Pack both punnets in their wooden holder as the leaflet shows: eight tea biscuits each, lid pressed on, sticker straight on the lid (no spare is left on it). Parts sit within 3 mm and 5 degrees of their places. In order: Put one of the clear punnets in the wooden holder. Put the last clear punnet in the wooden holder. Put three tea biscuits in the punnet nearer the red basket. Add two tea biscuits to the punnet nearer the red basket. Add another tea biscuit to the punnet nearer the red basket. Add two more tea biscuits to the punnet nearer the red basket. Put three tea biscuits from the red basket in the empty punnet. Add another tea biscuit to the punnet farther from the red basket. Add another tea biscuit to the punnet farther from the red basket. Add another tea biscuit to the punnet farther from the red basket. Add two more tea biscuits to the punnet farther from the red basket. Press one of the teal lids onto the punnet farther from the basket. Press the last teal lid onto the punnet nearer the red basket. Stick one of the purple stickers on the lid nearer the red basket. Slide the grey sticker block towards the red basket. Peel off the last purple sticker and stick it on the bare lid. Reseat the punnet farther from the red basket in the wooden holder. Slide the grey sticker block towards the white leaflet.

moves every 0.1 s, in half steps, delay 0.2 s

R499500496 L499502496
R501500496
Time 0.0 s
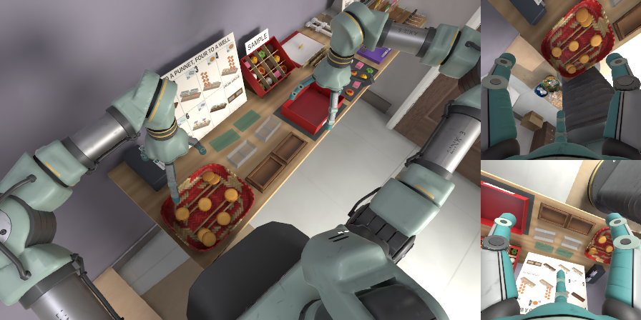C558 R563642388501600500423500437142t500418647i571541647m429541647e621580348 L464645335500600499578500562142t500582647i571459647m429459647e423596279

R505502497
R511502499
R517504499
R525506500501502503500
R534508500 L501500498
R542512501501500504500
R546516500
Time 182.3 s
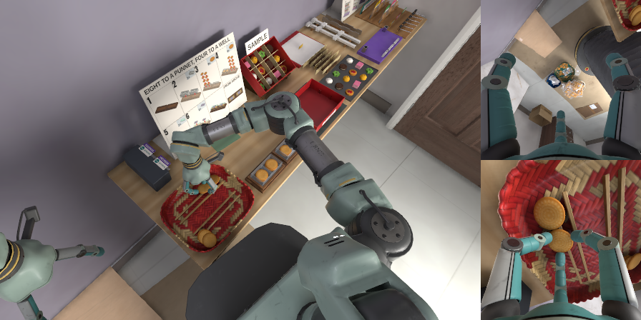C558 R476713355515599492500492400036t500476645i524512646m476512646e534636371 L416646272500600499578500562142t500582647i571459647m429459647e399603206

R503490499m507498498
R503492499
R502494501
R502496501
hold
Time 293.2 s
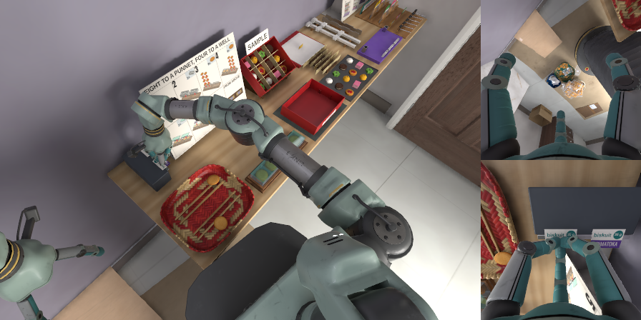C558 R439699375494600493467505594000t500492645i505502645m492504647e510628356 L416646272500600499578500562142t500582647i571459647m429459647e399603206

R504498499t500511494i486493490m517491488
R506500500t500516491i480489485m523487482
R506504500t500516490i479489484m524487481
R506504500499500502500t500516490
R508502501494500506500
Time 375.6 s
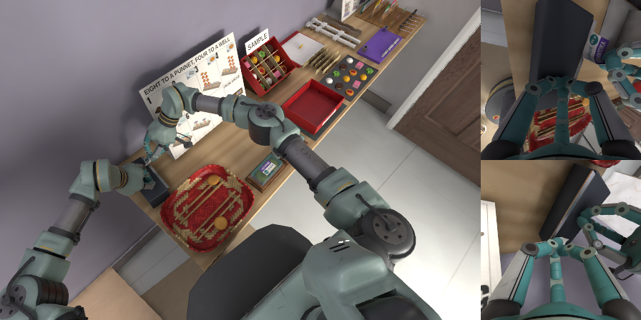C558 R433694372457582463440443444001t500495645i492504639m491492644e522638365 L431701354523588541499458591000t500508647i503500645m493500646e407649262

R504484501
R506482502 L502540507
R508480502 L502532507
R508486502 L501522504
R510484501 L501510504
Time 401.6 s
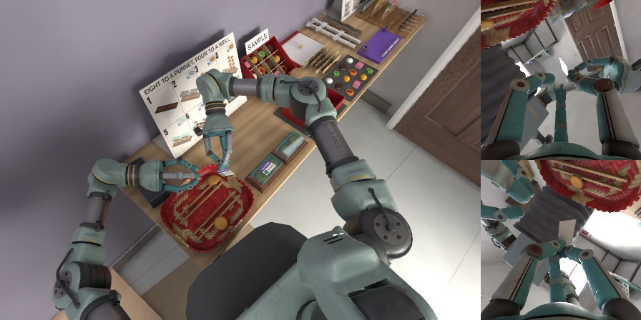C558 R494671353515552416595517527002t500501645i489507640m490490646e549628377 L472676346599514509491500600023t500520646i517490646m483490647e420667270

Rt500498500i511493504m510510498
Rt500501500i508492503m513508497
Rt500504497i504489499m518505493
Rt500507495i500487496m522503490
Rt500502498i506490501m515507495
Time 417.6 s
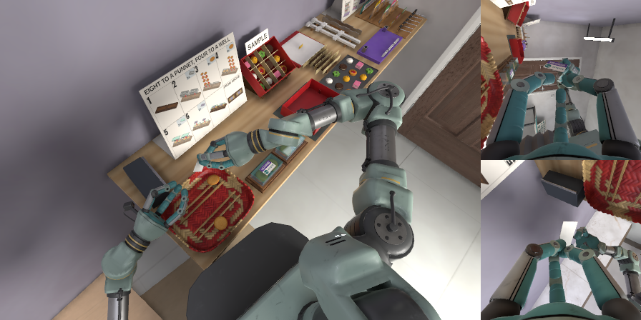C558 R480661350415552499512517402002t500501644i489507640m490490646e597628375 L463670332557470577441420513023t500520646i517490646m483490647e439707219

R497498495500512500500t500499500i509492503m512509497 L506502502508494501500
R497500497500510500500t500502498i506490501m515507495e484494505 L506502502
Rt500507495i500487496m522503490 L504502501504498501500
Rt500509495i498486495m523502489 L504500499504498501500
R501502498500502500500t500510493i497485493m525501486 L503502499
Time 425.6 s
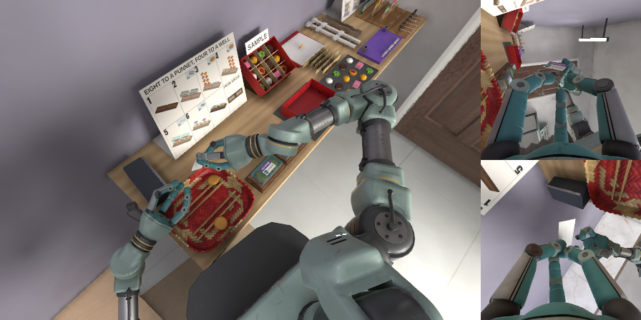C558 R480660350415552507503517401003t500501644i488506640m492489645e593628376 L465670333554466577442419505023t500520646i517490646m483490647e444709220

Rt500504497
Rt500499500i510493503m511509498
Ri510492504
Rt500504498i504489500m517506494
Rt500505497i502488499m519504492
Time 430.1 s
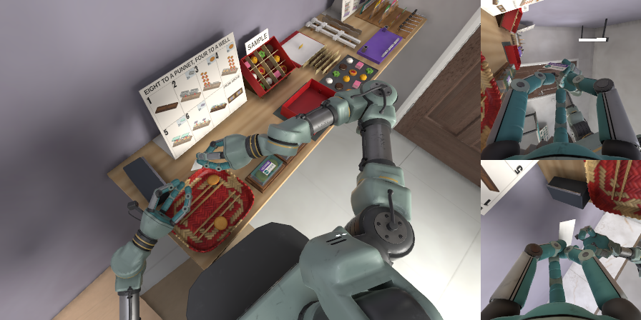C558 R480660350415552507503517401004t500502643i487506639m492489644e593628376 L465669334553466577441420505023t500520646i517490646m483490647e444710221

Rt500503498i505489500m516506494 L517496518502498494500
Rt500497501i512493504m509510499 L517496518502498494500
Rt500494503i516496507m505512502 L517496518502498494500
Rt500494503m505512502 L515496518504498495500
L514496515
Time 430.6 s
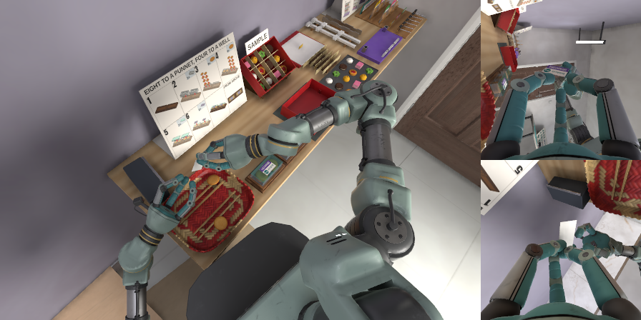C558 R480660350415552507503517401003t500502644i488507639m491490645e593628376 L468668338551463578438422503023t500520646i517490646m483490647e448711225

L513498512501500496500
Rt500497501i512494505m509510499 L510498509501500496500
Rt500502499i506491502m515507495
Rt500505497i503489499m519505492 L504500501
Rt500508495i500487496m522503489
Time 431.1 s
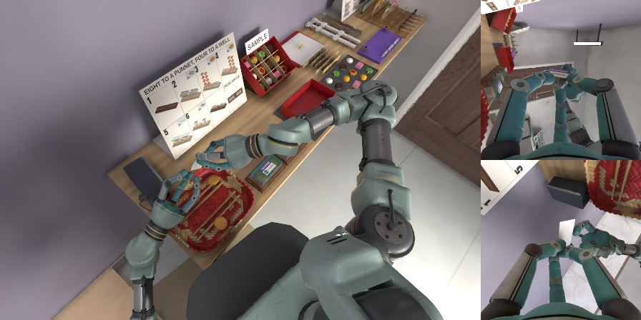C558 R480660350415552507503517401002t500501644i489507640m491490645e593628376 L470668340550461577436423502023t500520646i517490646m483490647e450712228

Rt500505497i503488498m519504492
Rt500507496i501487497m521503491
Rt500508495i500486496m522502489
Rt500505497i502488499m519504492
Rt500500499i508492503m513508497
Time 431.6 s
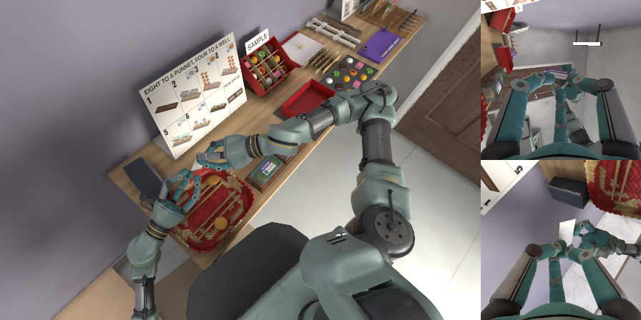C558 R480660350415552507503517401004t500502644i488506639m492489645e593628376 L471667341549460577435424502023t500520646i517490646m483490647e450712228

Rt500497501i512493505m509510499
Rt500495502i514495506m507511501
Rt500498502i512494505m509510499
Rt500499501i511493504m511509498
Ri510493503m512509497
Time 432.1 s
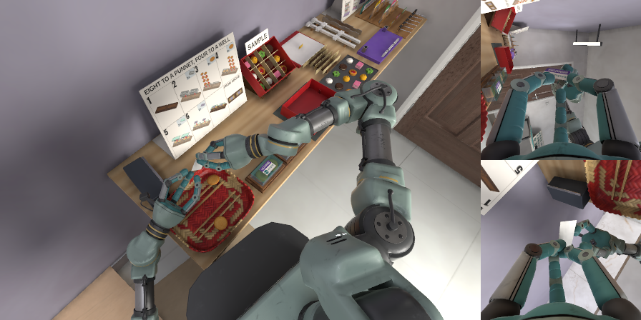C558 R480660350415552507503517401003t500501644i488506640m491490646e593628376 L471667341549460577435424502023t500520646i517490646m483490647e450712228

Ri511493504m510510498
Rt500502499i507491502m515507496
Rt500505497i503488499m519504493
hold
Rt500501499i508491502m513508496
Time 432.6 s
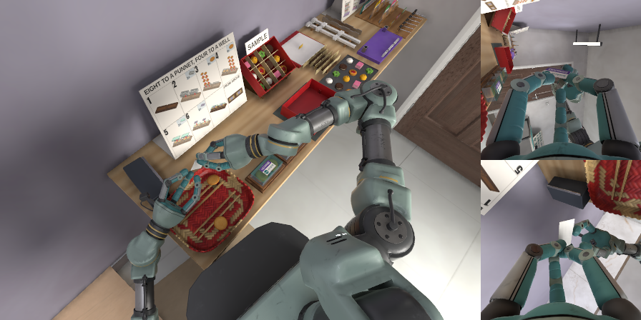C558 R480660350415552507503517401003t500502644i488506640m492490645e593628376 L471667341549460577435424502023t500520646i517490646m483490647e450712228

Rt500499500i510493504m511509498
hold
Rt500503498i505490500m516506494
hold
Rt500504498i504489500m517505494
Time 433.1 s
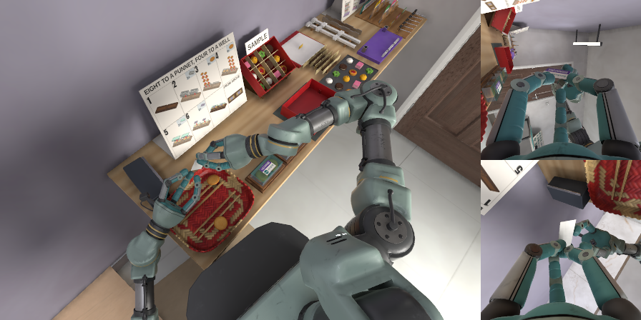C558 R480660350415552507503517401003t500501644i488506640m491490645e593628376 L471667341549460577435424502023t500520646i517490646m483490647e450712228

Rt500507496i501487497m521504491
Rt500506496m520504491
Rt500502498i506491501m515507495
Rt500502499i507491502m514507496
Rt500503498i505490500m517506494
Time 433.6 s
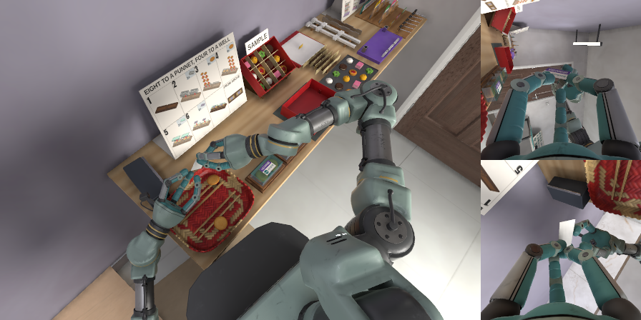C558 R480660350415552507503517401003t500502644i488506639m492489645e593628376 L471667341549460577435424502023t500520646i517490646m483490647e450712228

Rm517506494
Rt500498501i511493504m510509498
Rt500501500i508491503m513508497
Rt500504498i505490500m517506494
Rt500503499i506490501m516506495
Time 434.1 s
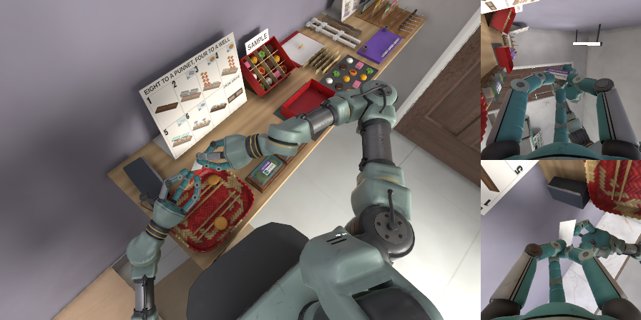C558 R480660350415552507503517401003t500501644i488506640m491490645e593628376 L471667341549460577435424502023t500520646i517490646m483490647e450712228

Rt500498501i511493505m510510499
Ri510493504m510509498
Rt500496501i513494505m508511500
Ri513494505m508511500
Rt500501499i508491502m513508496
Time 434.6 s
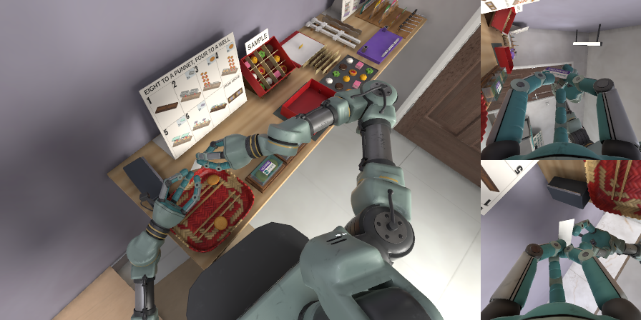C558 R480660350415552507503517401003t500501644i488506640m491490645e593628376 L471667341549460577435424502023t500520646i517490646m483490647e450712228

Rt500508495i500487496m522503489
Rt500510494i497485494m525501487
Rt500510494i497485494m525501487
Rt500509494i498486495m523502488
Rt500505497i503488499m518505493
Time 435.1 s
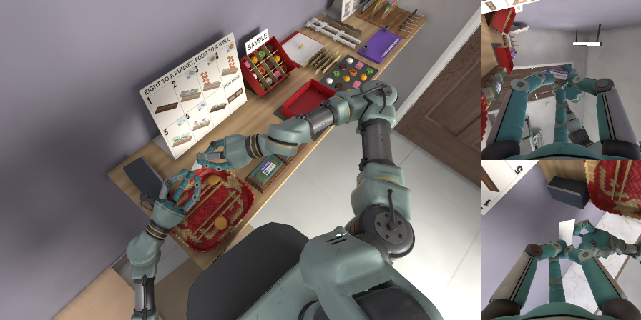C558 R480660350415552507503517401004t500502643i487506639m492489644e593628376 L471667341549460577435424502023t500520646i517490646m483490647e450712228

Rt500502499i507490502m514507496
Rt500496502i513494506m508511500
Rt500494503i516496507m505513502
hold
Rm506512501
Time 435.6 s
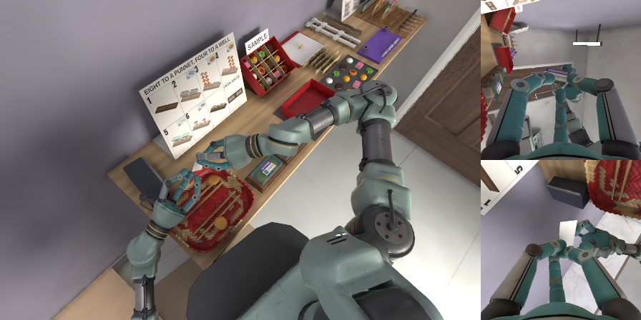C558 R480660350415552507503517401003t500502644i488506640m491490645e593628376 L471667341549460577435424502023t500520646i517490646m483490647e450712228

hold
Rt500496502i513494506m508511500
Rt500500499i509492503m513508497
Rt500501499i507491502m514507496
Rt500502499i507491501m515507495
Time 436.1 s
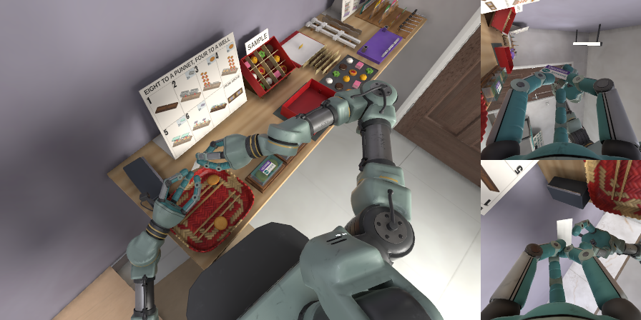C558 R480660350415552507503517401002t500501644i489506640m491490646e593628376 L471667341549460577435424502023t500520646i517490646m483490647e450712228

Rt500506496i502488497m520504491
Rt500505497i503489498m519505492
Rt500506496i501488498m520504491
Rt500509494i499486495m523502488
Rt500508495m523502489
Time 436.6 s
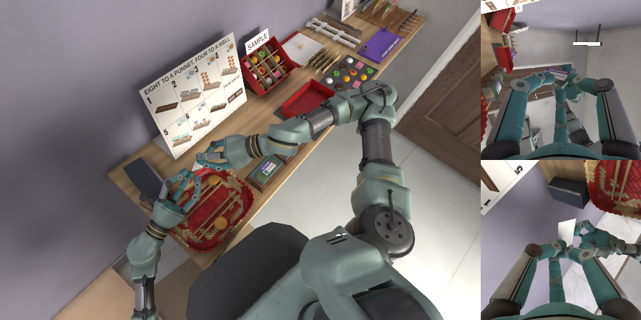C558 R480660350415552507503517401003t500502643i488506639m492489645e593628376 L471667341549460577435424502023t500520646i517490646m483490647e450712228

Rt500506496i501487497m520504491
Rt500505497i502488498m519504492
Rt500503498i505490500m516506494
Rt500500501i509492503m512508497
Rt500496502i513494506m508511500
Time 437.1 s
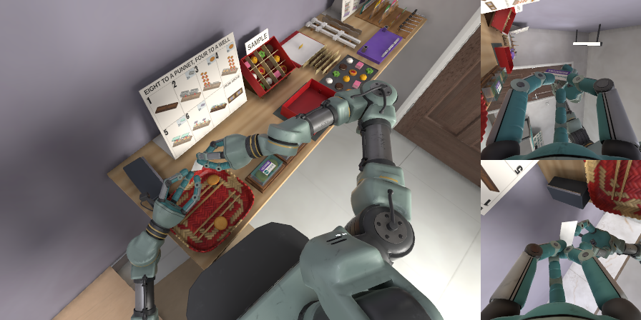C558 R480660350415552507503517401003t500502643i488506639m492489645e593628376 L471667341549460577435424502023t500520646i517490646m483490647e450712228

Rt500495503i515495507m506512501
Rt500494502i515496507m506512501
Rm506512501
Rt500499501i510493504m511509498
Rt500508495i500487496m522503489
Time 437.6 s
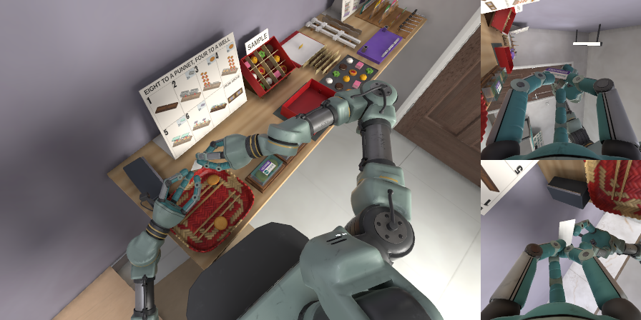C558 R480660350415552507503517401002t500501644i489506640m491490645e593628376 L471667341549460577435424502023t500520646i517490646m483490647e450712228

Ri499487496m523502489
Rt500504498i504489500m517505494
Rt500506496i501487497m520503491
Rt500504497i503489499m518505493
Rt500499500i510492503m511509498
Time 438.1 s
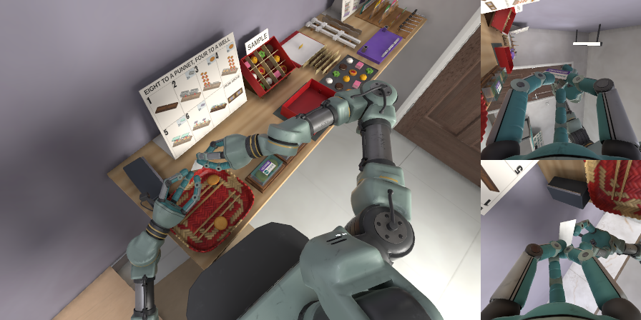C558 R480660350415552507503517401003t500502644i488506640m492489645e593628376 L471667341549460577435424502023t500520646i517490646m483490647e450712228

Rt500498501i511493504m510510499
Rt500499501i510492504m512509498
Rt500501500i509492503m513508497
Rt500497501i512494505m509510499
Rt500496502i514495506m507511500
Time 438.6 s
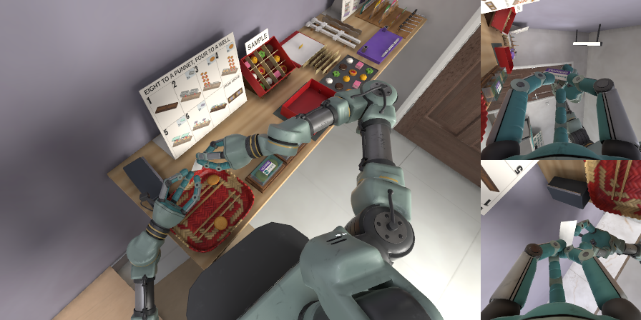C558 R480660350415552507503517401003t500502644i488506640m491490645e593628376 L471667341549460577435424502023t500520646i517490646m483490647e450712228

Rt500499500i510492503m511509497
Rt500505497i503488498m519505492
Rt500506496i501488497m520504491
Rt500509494i498486495m524502488
Rm524502488
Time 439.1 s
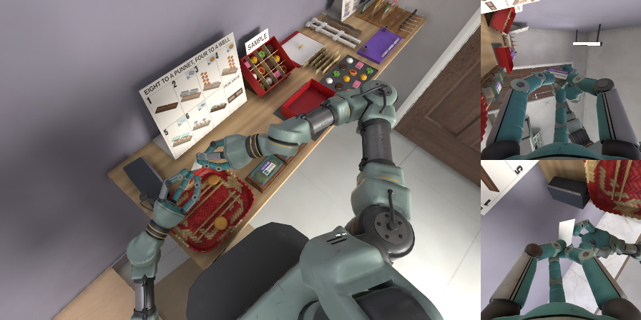C558 R480660350415552507503517401003t500502643i488506639m492489644e593628376 L471667341549460577435424502023t500520646i517490646m483490647e450712228

Rt500509494i498485494
Rt500507496i500486497m521503490
Rt500504498i503488499m518505493
Rt500499501i510492504m511509498
Rt500494503i516496507m505513502
